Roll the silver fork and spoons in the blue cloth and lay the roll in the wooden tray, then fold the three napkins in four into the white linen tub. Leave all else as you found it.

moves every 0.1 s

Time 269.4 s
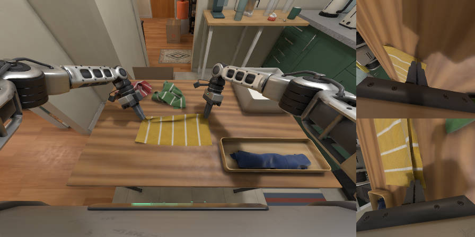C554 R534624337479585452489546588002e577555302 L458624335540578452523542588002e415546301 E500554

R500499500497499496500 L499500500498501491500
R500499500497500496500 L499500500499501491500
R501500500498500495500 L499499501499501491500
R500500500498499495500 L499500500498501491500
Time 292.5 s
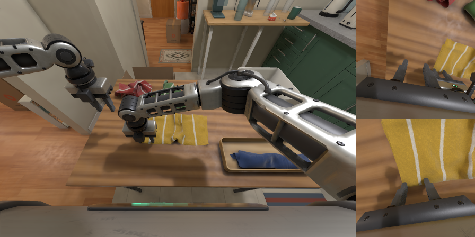C554 R466626306499600500600501500043e536552303 L431595325500600500600500499040e382527274 E500554

R500502500
hold
R500501500500500500492
R500502500
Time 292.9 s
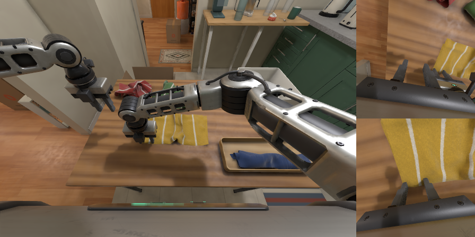C554 R466626306499600500600501500036e536553303 L431595325500600500600500499040e382527274 E500554

hold
R500503500
R500503500500500499496
hold
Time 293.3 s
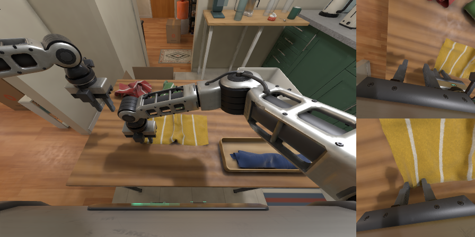C554 R466627306500600500600500500032e536553303 L431595325500600500600500499040e382527274 E500554

hold
hold
R501504500500500500494
hold
hold
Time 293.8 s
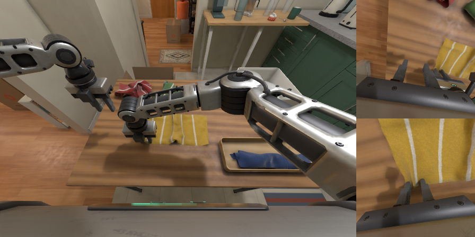C554 R466627306499600500600501500026e536553303 L431595325500600500600500499040e382527274 E500554

R501503500
R501503500499500499494
hold
hold
hold
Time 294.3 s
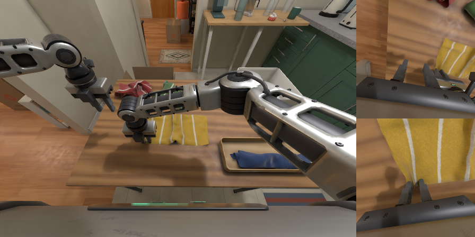C554 R466627306499600500600501500020e536553303 L431595325500600500600500499040e382527274 E500554

R501503499500500500495
hold
R502504500
hold
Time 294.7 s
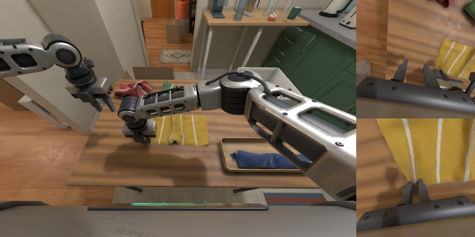C554 R466627306499600500600501500015e536553303 L431595325500600500600500499040e382527274 E500554

R502503499500501499494
hold
hold
R501504500
R501503500499500499497
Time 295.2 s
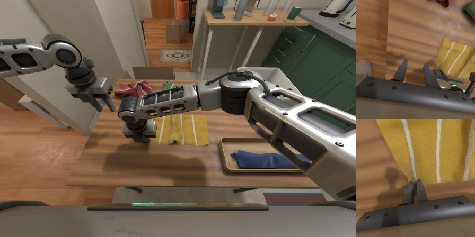C554 R466627306499600501600501499009e536553303 L431595325500600500600500499040e382527274 E500554

hold
R501504500499500500504
hold
R501503499500500500495
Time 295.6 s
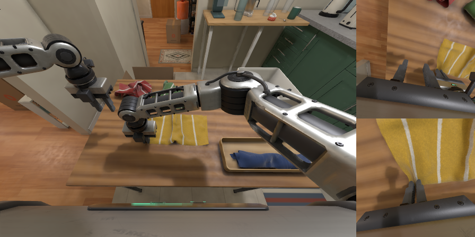C554 R466627306499600500600501500006e536553303 L431594325500600500600500499040e382527274 E500554

hold
R501504500
hold
hold
R501503500
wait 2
R502494500
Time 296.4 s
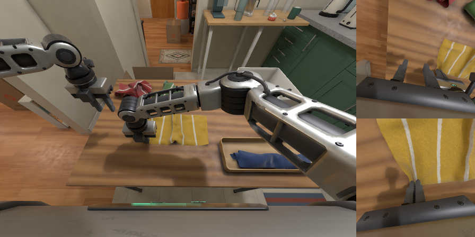C554 R466627306499600500600501499003e536553303 L431595325500600500600500499040e382527274 E500554

R503488500499500499500
R504484500
R505482499
R505481500500500499500
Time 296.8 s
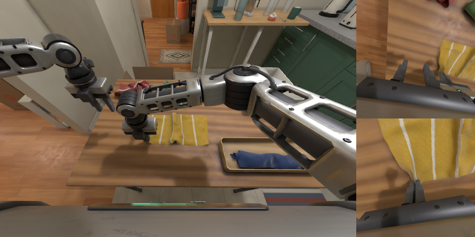C554 R468620306500600500600500499003e538550304 L431594325500600500600500499040e382527274 E500554

R506480500500499499500
R507479500500496500500
R509479501500493500500
R510479502500492500500
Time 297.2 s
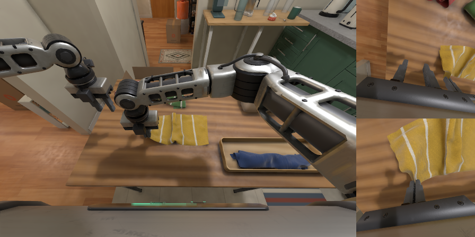C554 R471611306500600500600500505003e542545306 L431594325500600500600500499040e382527274 E500554

R512478503500491500500e513483505
R514477503500491500500
R516477503499491499500
R518476504499491499500
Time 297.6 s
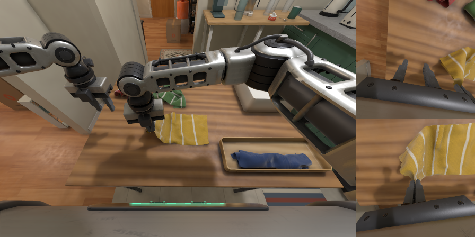C554 R477601307500600500598500518003e548538308 L431594325500600500600500499040e382527274 E500554

R517477505500492500500
R511486503500495500500
hold
R500500499
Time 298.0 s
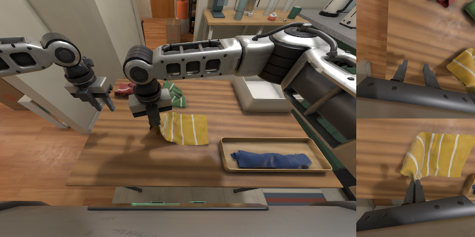C554 R482594308501600500597500526003e553535308 L431594325500600500600500499040e382527274 E500554

hold
hold
hold
hold
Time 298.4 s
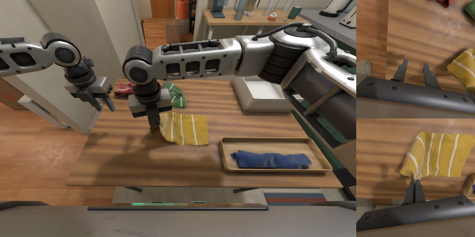C554 R482594308501600500597499526003e553535308 L431594325500600500600500499040e382527274 E500554

hold
hold
hold
hold
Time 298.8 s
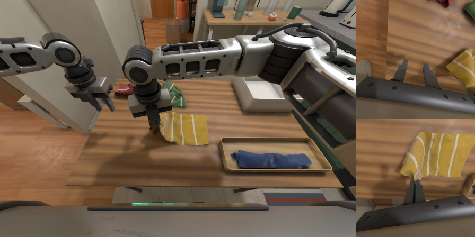C554 R482594308501600500597499526003e553535308 L431594325500600500600500499040e382527274 E500554

hold
hold
hold
hold
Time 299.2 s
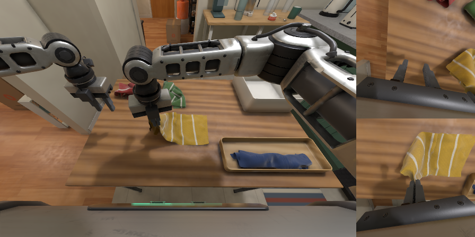C554 R482594308501600500597499526003e553535308 L431594325500600500600500499040e382527274 E500554

hold
hold
hold
hold
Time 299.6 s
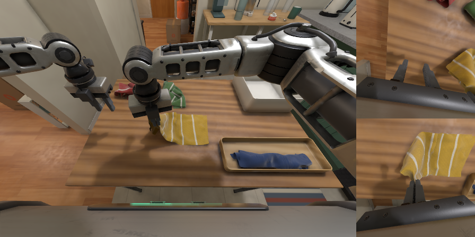C554 R482594308501600500597499526003e553535308 L431594325500600500600500499040e382527274 E500554

hold
hold
hold
R504492501500496500500 L502496500501505497500
R508483502500492500500 L504491500502511494500
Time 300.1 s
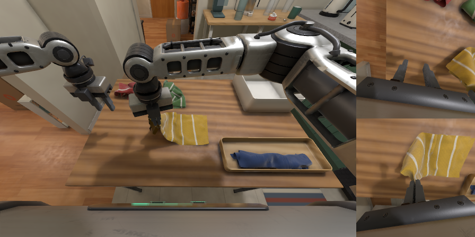C554 R483592308501600500596500529003e554534308 L432593325503600501600497494040e381527273 E500554

R510479503500491500500 L504489500502514493500
R510480503500491500500 L504490501502514494500
R510481502500491500500 L505490501502514493500
R510481502500491500500 L505490500502514493500
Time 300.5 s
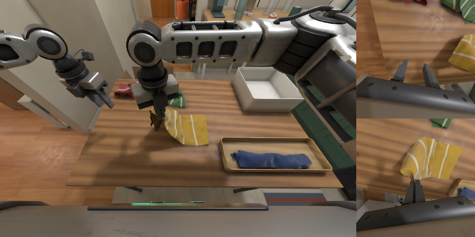C554 R487583309500600500591500542003e558530308 L434588325514599502595487473040e379527270 E500554

R509481502500490500500 L505491500502514493500
R509482502500490500500 L505492500501513494500
R508482502500491500500 L505492500501513494500e499498498
R508482502500491500500 L505492499502514493503e498498496
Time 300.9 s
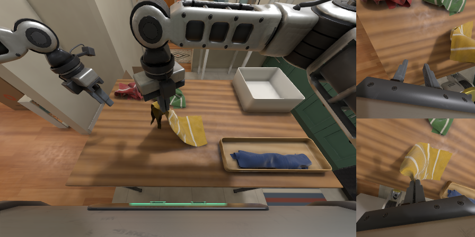C554 R491576310500600500584500554003e562527308 L436585325523597501586479454041e378528268 E500554

R508482502500491500500 L505492500504513493500e497499494
R507483502500490500500 L506493500505511493503
R507484502500490500500 L506493499505510493500
R507484502500490500500 L506493499505510492503
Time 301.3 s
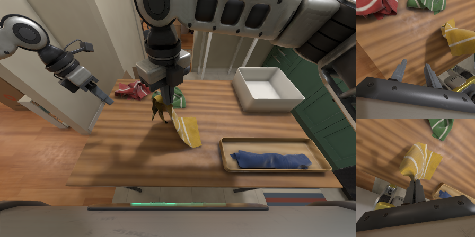C554 R494569311500600500575500566003e565523307 L439582325534594503575475438049e377528266 E500554

R507484502500490500500 L506493499505510492500
R507484501500490500500 L506494499505510493500
R506484501500490500500 L506494499505511493500
R506484502500490499500 L507493498505511493506
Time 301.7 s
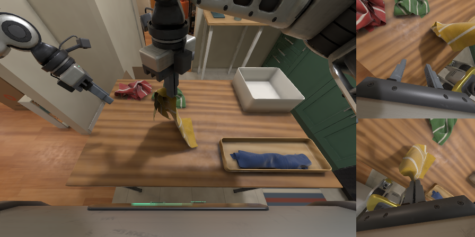C554 R497562312500600500564500577003e567520307 L441579324545589503561472425055e376529263 E500554

R506484502500490500500e505488497 L506493498505510492500
R507485501500490500500e506485496 L507494498505510492500
R507484501500490500500e505486496 L507494497505510493500
R506483502500491500500e504486496 L507494497505510493505
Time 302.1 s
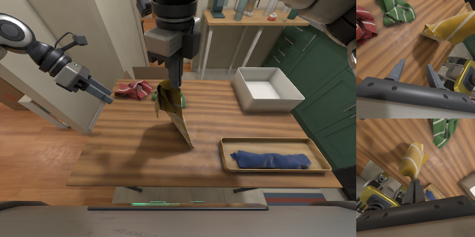C554 R500555312500600500552500585003e570515305 L444576323555584502545472415060e375530261 E500554

R506483502500490500500e504487496 L507494497505510493500
R506483502500490500500e505486495 L508494498506510492500
R505482501500489502500e507489495 L509493498507509491500
R505481501501489504500 L509493498508508491500
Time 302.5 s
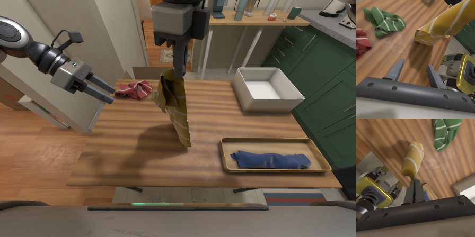C554 R502547313498600500538500592003e572510303 L448574322565576501529476407060e375531260 E500554

R505480502501489504500 L510493498508508490500
R505480502501489504500e509493495 L511493498509508490503
R505480501501488504500e509491494 L511493498509508490500
R505480501501488505500 L512493498509508490500
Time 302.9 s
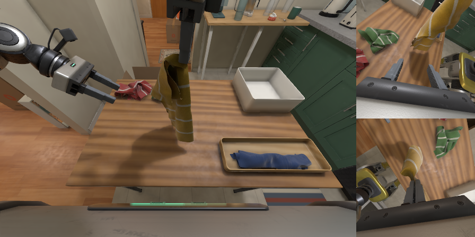C554 R504538314491600501522501598003e576507301 L452570321576565502515486402063e374533258 E500554

R505479501501488505500 L512493498509507490500
R504479501501489504500e507493495 L512493497508507490500
R504478501501489504500e506490494 L513493497508508490500
R504479501501489504500 L512494497508508490500
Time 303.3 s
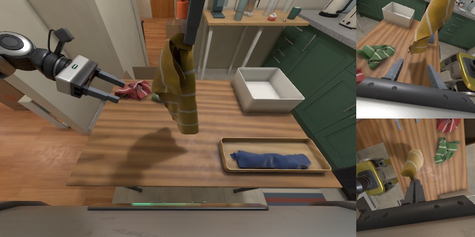C554 R506529314484599501505500600003e579504299 L458568320585553500502497400063e374534258 E500554

R503487500500493503500 L508496499505504494505
L503499499502501498500
L500500499501500500497
L499500500500500500500
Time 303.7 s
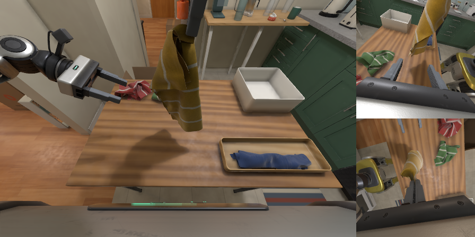C554 R507527314483598500501500600003e579504299 L459567320586550500500501400065e374535258 E500554

hold
hold
hold
hold
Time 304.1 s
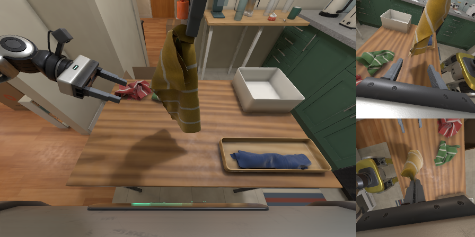C554 R506527314483598500501500600003e579504299 L459567320587550500500500400065e374535258 E500554

hold
hold
hold
hold
hold
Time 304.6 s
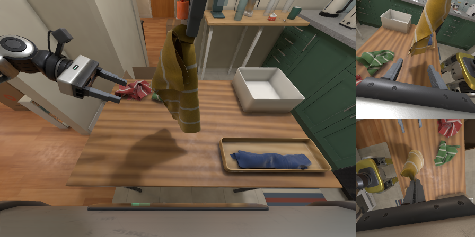C554 R506527314483598500501500600003e579504299 L459567320587550500500500400065e374535258 E500554

hold
hold
hold
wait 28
R502501503502501494500e496489496
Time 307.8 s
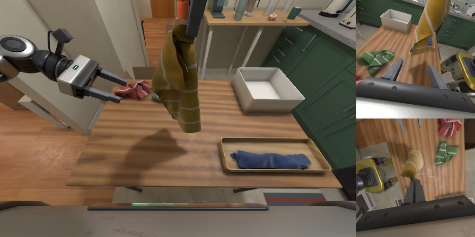C554 R507527314483599500501500600003e579504299 L459567320586550500500500400065e374535258 E500554

R505503505504502489500e491480493
R506503505505502486500e489477492
R506503506505503486500e488477491
R506503506504503486500e486478490
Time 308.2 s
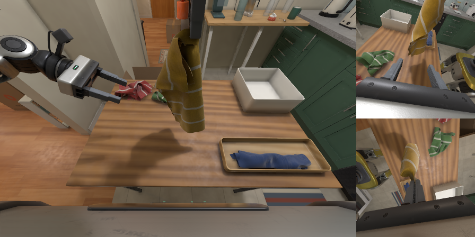C554 R509529317504600507504493600002e575495295 L459567320586550500500500400065e374535258 E500554

R507502505504503487500e485480490
R507502505504503487500e485481490
R507502505505503486500e483481490
R506502506505502486500e481482489
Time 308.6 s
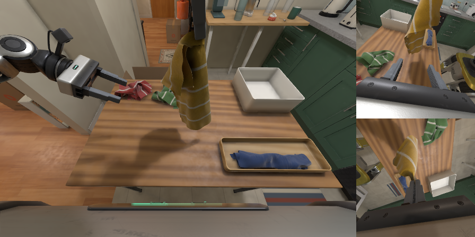C554 R512530319525596513507485599002e568486291 L459567320586550500500500400065e374535258 E500554

R506501506505502486500e480483489
R506501505504503487500e479485489
R506501505504503487500e478486488
R506502505504503486500e477487488
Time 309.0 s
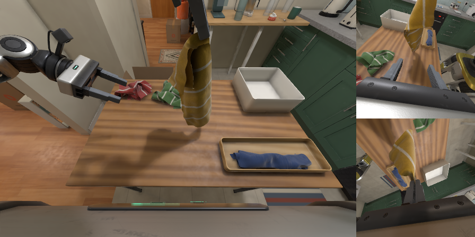C554 R515530321544588517507478597002e559479286 L459567320586550500500500400065e374535258 E500554

R506501505505502486500e476489488
R506501505505502486500e475491488
R506501505505503487500e475493489
R506500505504503487500e477497493
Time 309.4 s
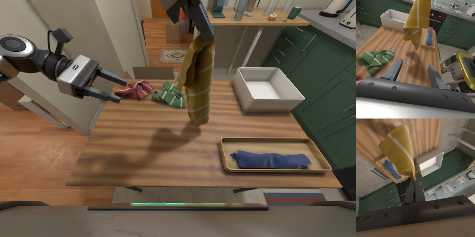C554 R518531323562576520506470595002e548475281 L459567320587550500500500400065e374535258 E500554

R505500504504502487500
R503500503503501492500
R501500501
hold
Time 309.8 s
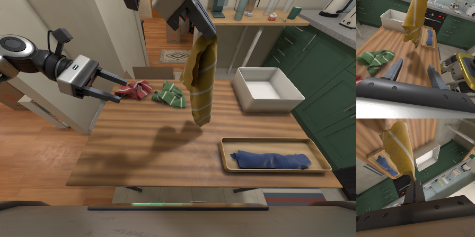C554 R519530324569569521504467594002e543476281 L459567320586550500500500400065e374535258 E500554

hold
hold
hold
hold
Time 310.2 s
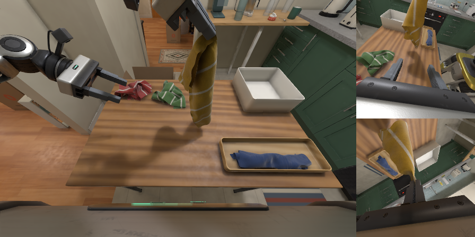C554 R519530324569569521504467594002e543476281 L459567320587550500500500400065e374535258 E500554

hold
hold
hold
hold
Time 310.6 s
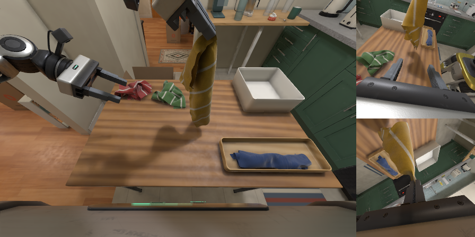C554 R519530324569569521504467594002e543476281 L459567320587550500500500400065e374535258 E500554

hold
hold
hold
hold
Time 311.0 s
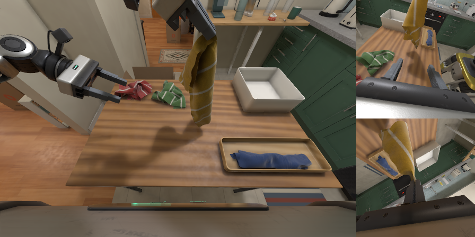C554 R519530324569569521504467594002e543476281 L459567320587550500500500400065e374535258 E500554

hold
hold
hold
hold
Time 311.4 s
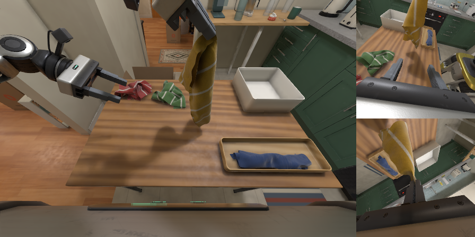C554 R519530324569569521504467594002e543476281 L459567320587550500500500400065e374535258 E500554

hold
hold
hold
hold
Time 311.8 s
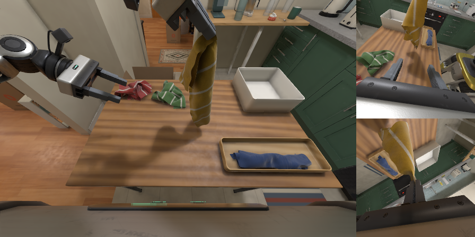C554 R519530324569569521504467594002e543476281 L459567320587550500500500400065e374535258 E500554

hold
hold
hold
hold
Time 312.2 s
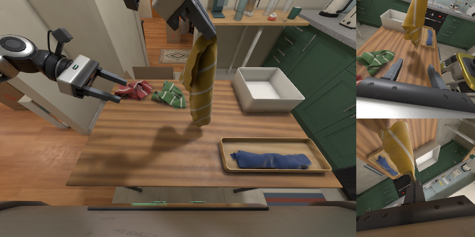C554 R519530324569569521504467594002e543476281 L459567320587550500500500400065e374535258 E500554

hold
hold
hold
hold
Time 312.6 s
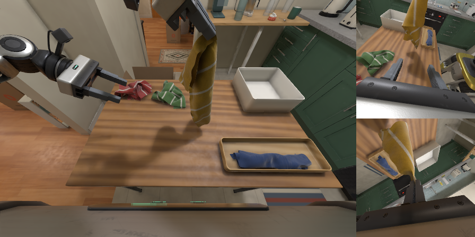C554 R519530324569569521504467594002e543476281 L459567320587550500500500400065e374535258 E500554

hold
hold
hold
R510501504500503499500 L515500499501494497503
R520502509500506499500 L530499499503488495495
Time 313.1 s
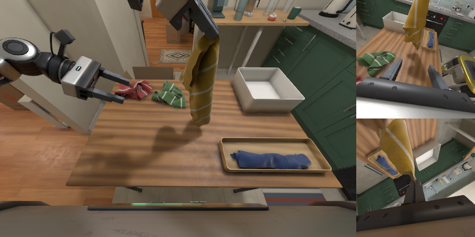C554 R522531325570569519507467594002e544476281 L463567319588548506506501400068e374535258 E500554

R524502511500507500500 L536499499503486495500
R523502510500507500500 L535499500503486495495
R521502509500507500500e510501503 L533499501503486494500e502497507
R519502508500507500500 L530498501504487494500e503496510
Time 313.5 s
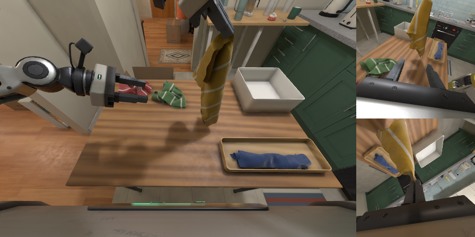C554 R531532330571569511517467593002e549477283 L478566320588540526526505404058e375535259 E500554

R512500505 L519497500503491496500e502500506
Le502509501
hold
Le500513497
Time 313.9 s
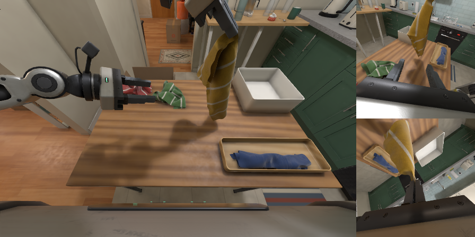C554 R533532330572569510519467593002e551477284 L481566319587538531532506405058e375537260 E500554

hold
Le501513498
Le502516498
Le501515497
